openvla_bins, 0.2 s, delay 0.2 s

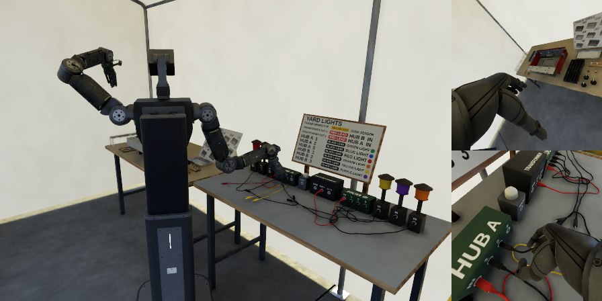R 339 158 1877, 10 64 76, 59 58 -56, 15, tips 14 20 91, 14 58 92, 6 37 63, -8 34 55, -18 33 50. L -674 -391 1819, 0 96 28, 17 28 -95, 81, tips 13 10 103, 18 -89 104, 3 -90 105, -11 -90 102, -24 -88 86. Base. Camera 1570, 0 -96 -28

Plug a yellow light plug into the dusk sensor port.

120 128 118 123 110 112 46 128 128 128 128 128 128 128 128 128 128 128 128 128 128 128 128 128 128 128 128 128 255 128 128 128 128 128 128 128 128 128 128 128 128 128 128 128 128 128 128
